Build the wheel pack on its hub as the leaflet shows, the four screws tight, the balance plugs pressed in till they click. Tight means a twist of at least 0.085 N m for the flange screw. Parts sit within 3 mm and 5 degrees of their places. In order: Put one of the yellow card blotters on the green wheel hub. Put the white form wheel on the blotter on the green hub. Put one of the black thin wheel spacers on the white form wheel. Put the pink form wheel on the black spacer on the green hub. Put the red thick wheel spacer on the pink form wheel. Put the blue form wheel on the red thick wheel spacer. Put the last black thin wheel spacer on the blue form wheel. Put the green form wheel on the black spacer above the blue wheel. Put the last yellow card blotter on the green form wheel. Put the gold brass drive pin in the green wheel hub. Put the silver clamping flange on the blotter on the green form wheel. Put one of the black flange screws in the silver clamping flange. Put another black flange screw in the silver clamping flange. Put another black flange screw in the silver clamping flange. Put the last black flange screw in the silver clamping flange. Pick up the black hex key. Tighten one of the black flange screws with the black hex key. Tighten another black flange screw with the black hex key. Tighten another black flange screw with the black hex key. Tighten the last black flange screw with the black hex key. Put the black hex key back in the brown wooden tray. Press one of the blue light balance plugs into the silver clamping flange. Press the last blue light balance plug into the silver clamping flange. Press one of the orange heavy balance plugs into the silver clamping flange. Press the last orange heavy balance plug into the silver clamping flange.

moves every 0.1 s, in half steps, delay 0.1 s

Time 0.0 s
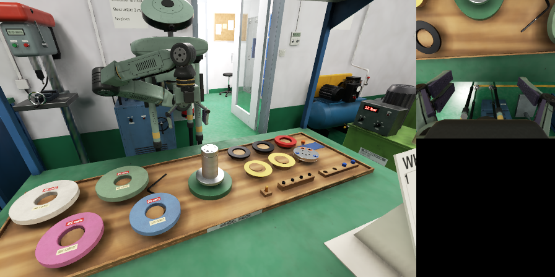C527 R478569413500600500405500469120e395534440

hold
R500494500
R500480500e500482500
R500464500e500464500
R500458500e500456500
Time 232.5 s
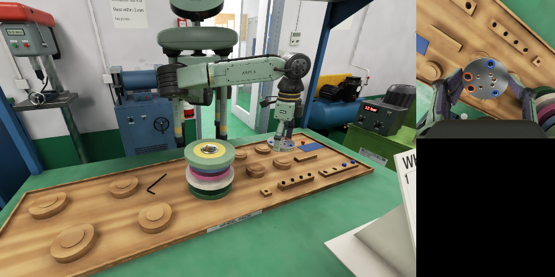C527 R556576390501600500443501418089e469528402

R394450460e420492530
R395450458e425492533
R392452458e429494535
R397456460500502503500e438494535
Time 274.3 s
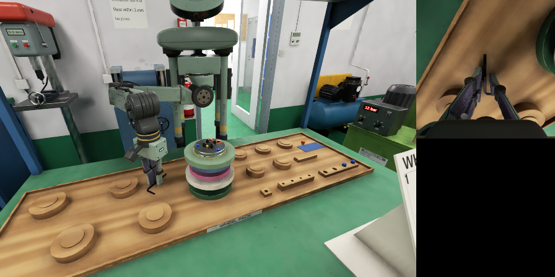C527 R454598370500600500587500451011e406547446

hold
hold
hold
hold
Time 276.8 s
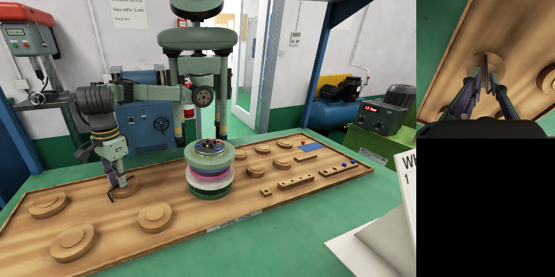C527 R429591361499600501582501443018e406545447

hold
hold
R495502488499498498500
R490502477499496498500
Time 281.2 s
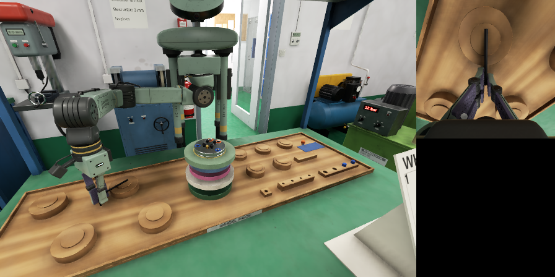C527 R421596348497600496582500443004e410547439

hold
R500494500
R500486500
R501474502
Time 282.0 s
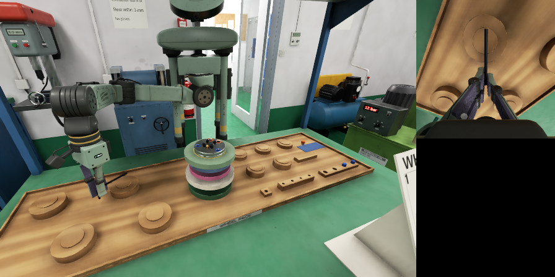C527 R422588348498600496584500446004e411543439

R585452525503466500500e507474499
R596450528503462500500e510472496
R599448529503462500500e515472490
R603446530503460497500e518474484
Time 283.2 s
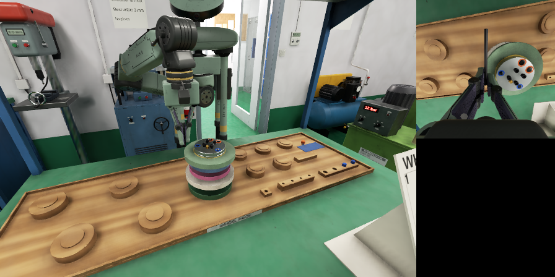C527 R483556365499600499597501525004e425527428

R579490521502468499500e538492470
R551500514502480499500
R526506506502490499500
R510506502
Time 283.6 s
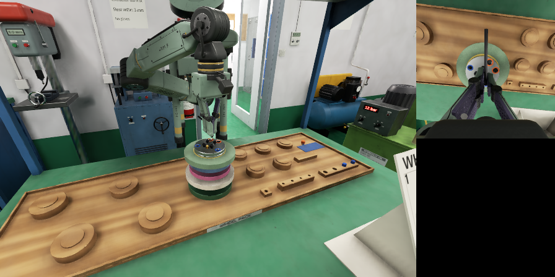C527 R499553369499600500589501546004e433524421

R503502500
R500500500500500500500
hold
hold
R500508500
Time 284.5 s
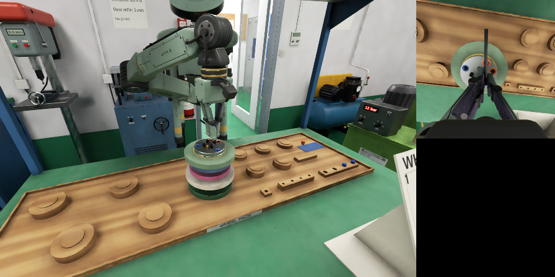C527 R501557370500600500588500547004e433526420

R507506499500594500500e503466516
R509506498500616500500
R509504498500620500500e507458520
R509504498500622500500e505474512
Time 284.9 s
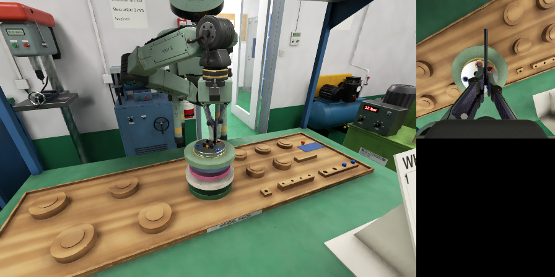C527 R502557370500600501599500484004e433521423

R506504498498624501500e502486506
R503504495500622500500e502502496
R501502492500622500500e503502497
R499502490500622500500e503504495
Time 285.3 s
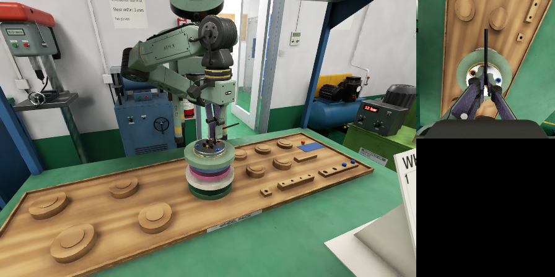C527 R503557369500600500549500413004e434517424

R498504489500622500500e503506495
R499504490498620501500e502500499
R498504491498622501500e502506496
R496504493498620501500e498498501
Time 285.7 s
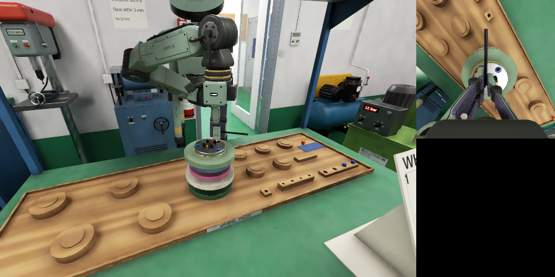C527 R503557368500600500464500407004e435518423

R495504494500622500500e497502500
R492504497500620500500e495500504
R492504497500620500500e494506502
R492504499500622500500e495498507
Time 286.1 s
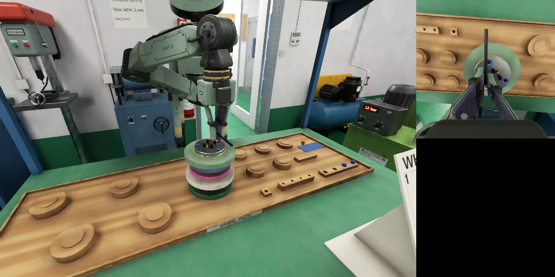C527 R502557367500600500405500469004e435518423

R493504501500620500500e494502502
R494504502500622500500e494504502
R494504502500622500500e495500504
R495504504500622500500e497496505
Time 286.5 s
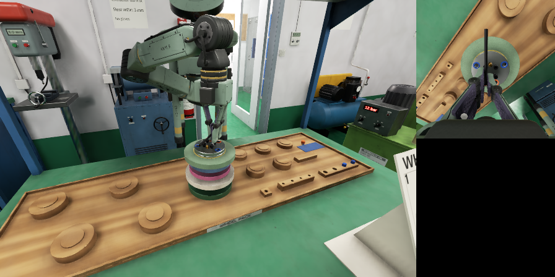C527 R500557367500600500416500554004e434518424

R497506505501620502500e495498504
R497506505500622500500e496504501
R500506506500614500500e495500504
R500506503500572500500
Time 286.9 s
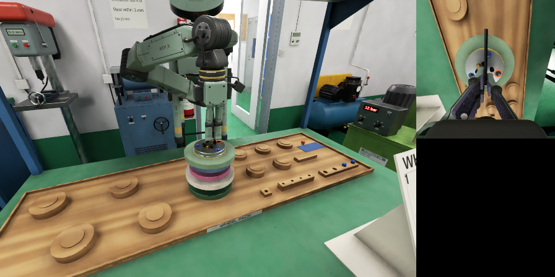C527 R500557368500600500487500599004e433518425

R500506500500528500500
hold
hold
R500498497
R500490497501492502500
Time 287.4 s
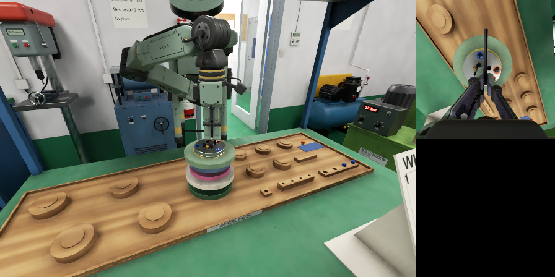C527 R500557369500600500509500600004e433517426

R502490496500450500500
R502494496500406500500
R502500493500384500500e502538475
R502502493500378500500
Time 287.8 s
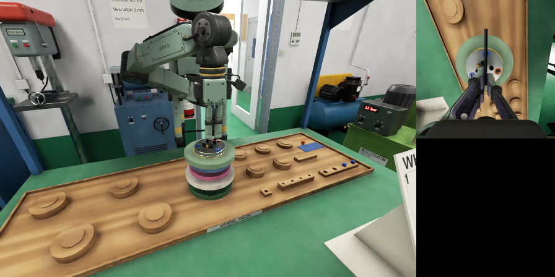C527 R500556368500600500474500597004e433521423

R505500496498378501500e507528481
R506500498500378500500e506508492
R509500498500378500500e508500493
R507500499500380500500e504494499
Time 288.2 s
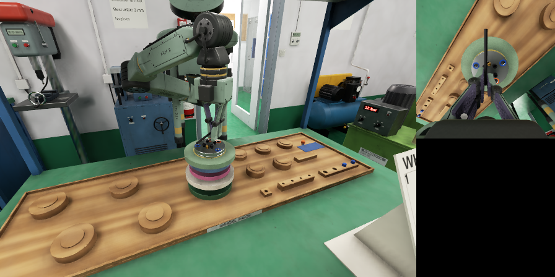C527 R501556367500600500408500540004e434526419

R506500500498378501500e505502496
R505500503500380500500e503498500
R507500505500380500500e503502497
R505500503500380500500e501494502
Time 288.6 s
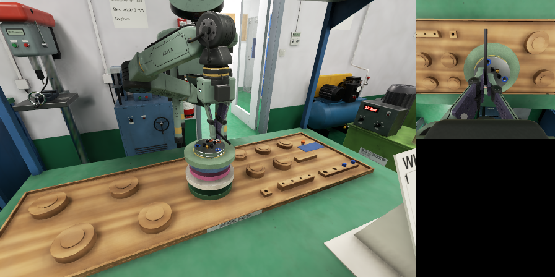C527 R502556367500600500412500453004e435526419

R504500505500380500500e500502497
R502500506500376500500e500494503
R501500504500380500500e498502501
R500500506500378500500e497496505
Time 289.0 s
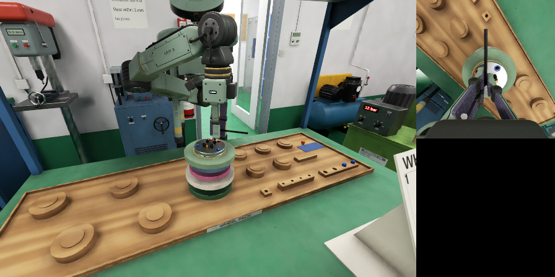C527 R503556368500600500481500402004e435526419

R498500507500378500500e496504501
R495500507500378500500e494498505
R495500504500376500500e494504502
R494500502500376500500e494498505
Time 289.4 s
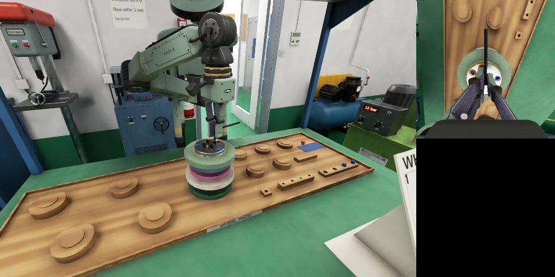C527 R502556369500600500564500423004e434526419

R494500502500378500500e494504502
R494500502500380500500e495496507
R494502500500378500500e499506498
R496502498500386500500
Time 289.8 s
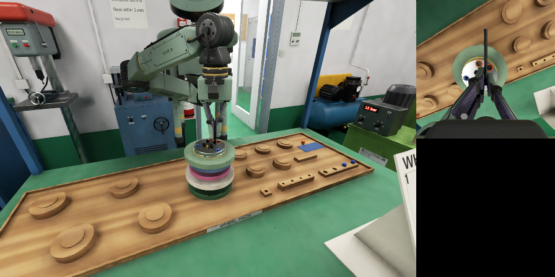C527 R501556370500600500600500502004e433526420

R497506497500428500500e500526487
R499512498501482502500
R501508502500546500500e497486508
R505506503500594500500e497472515
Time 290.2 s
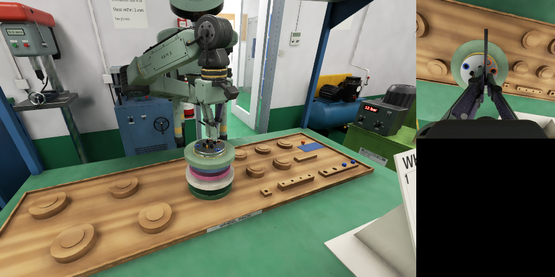C527 R501557369500600500585500552004e433530419

R505506503500618500500e500464518
R506506500502624499500
R506506498502626499500
R506506495503624500500e508470512
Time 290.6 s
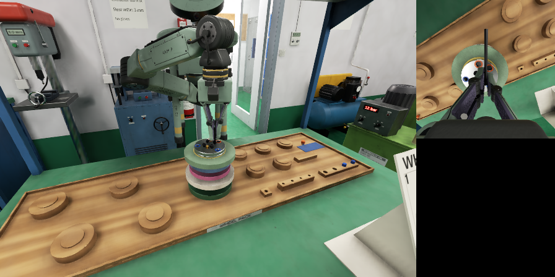C527 R502557369500600499598500478004e433523422

R506508492500622500500e509466513
R506508492500626500500e507484505
R505508493500626500500e503500497
R503508495502624499500e502504496
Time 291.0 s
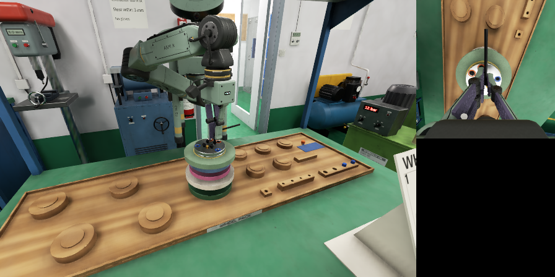C527 R503557369500600500544500410004e435517424

R500508497500622500500e497508497
R499506496500624500500e497504500
R496508495500622497500e496508498
R495508494500624497500e497500503
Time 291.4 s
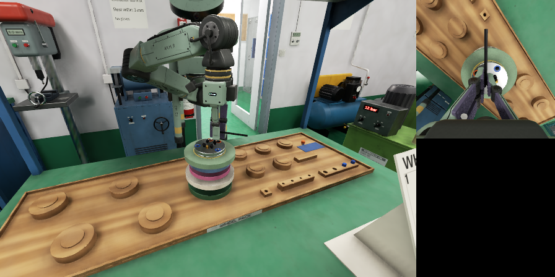C527 R503557368499600500457499410004e435517423

R495508494500624500500e497504500
R495508494500622500500e497504500
R495508497500624500500e496506501
R493506501500624500500e491508502
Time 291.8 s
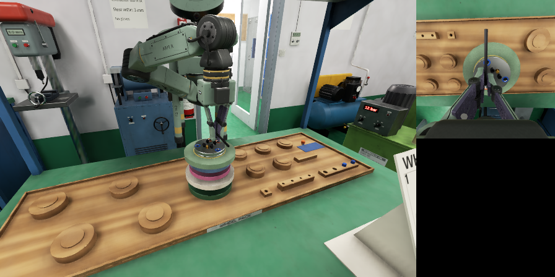C527 R502557367500600500403500477004e435518423

R494506502500624500500e491502505
R494506502500624500500e492500507
R495504504500624500500e494496508
R497504505500622500500e495492510
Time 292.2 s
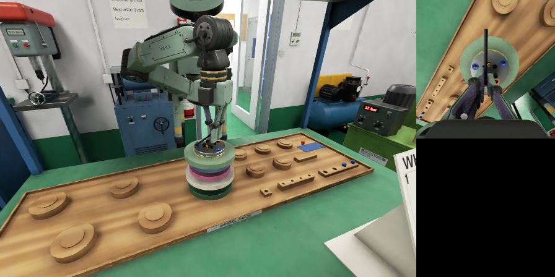C527 R500557367500600500422500562004e434518424

R500504506500624500500e495500504
R500504506500618500500
R500504503500574500500e498496504
hold
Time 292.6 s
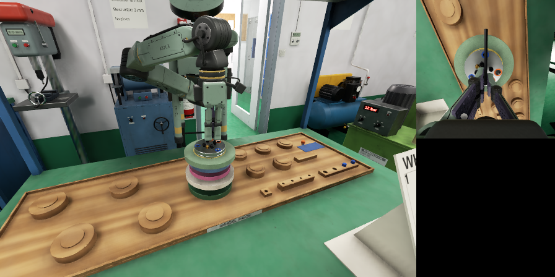C527 R500557368500600500497500600004e433517426

R502504499500506500500
hold
hold
R500496497
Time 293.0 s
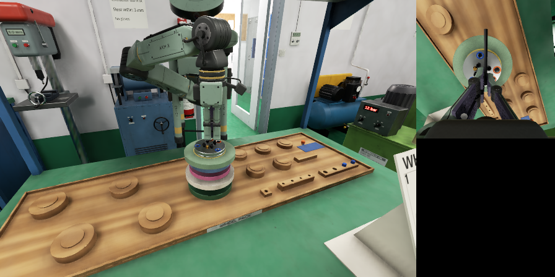C527 R500557369500600500510500600004e433517426

R502490496500492500500
R502490496500452500500
R502496496498406501500e501528480
R502502496500386500500
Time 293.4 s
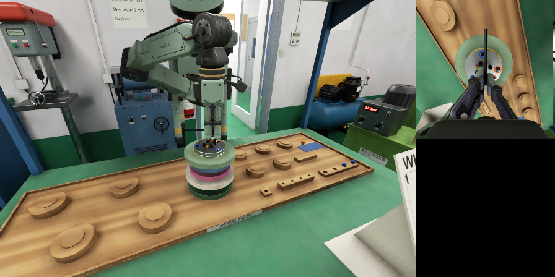C527 R500556368500600500494500600004e433518425

R503502495501378502500e505538475
R503502495501378502500
R505500496500378500500e506510489
R507500496500378500500e506502495
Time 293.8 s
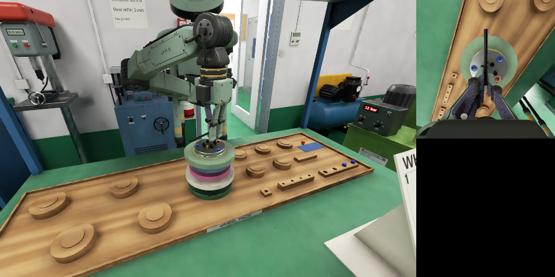C527 R500556367500600500421500561004e434526419

R507500499500378500500e504492502
R506502500500376500500e503502497
R504500502500378500500e502500499
R505500503500380500500e500502497
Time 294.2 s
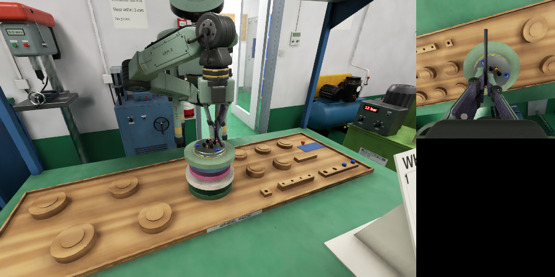C527 R502556367500600500401500486004e435526419

R507500505500380500500e500498500
R505500506500380500500e500500500
R502500506500376500500e498496504
R501500504500378500500e497500503
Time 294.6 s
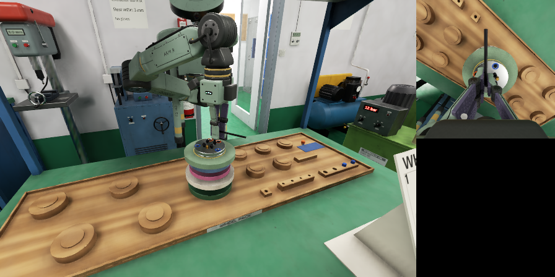C527 R503556368500600500459500409004e435526419

R500500506500380500500e497498503
R498502507500380500500e496504501
R495500507500380500500e495498504
R494500505500378500500e495502504
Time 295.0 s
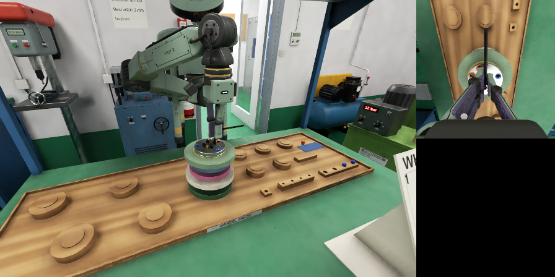C527 R503556369500600500545500411004e434526419

R495500504500380500500e495500504
R494500502500378500500e496504501
R494500500500378500500e497498503
R494500500500378500500e498502501
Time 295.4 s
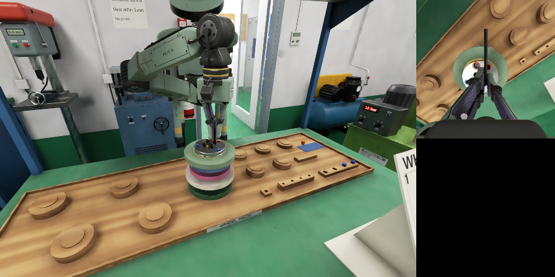C527 R502556369500600500598500480004e433526420

R494500500500386500500e499512496
R497506500500430500500
R500512500501482502500
R501510502501544502500
